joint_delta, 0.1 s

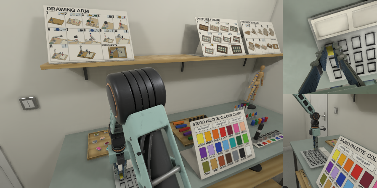R joints -16 26 -9 117 7 37 2, 452 64 38, 0 1 -100, 0 -100 -1, 18. Torso joints 344. Base. Camera 7 105 667, 87 -30 -39, -33 -95 0

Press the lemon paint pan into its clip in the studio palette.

R521498512503516495476490 B500500500
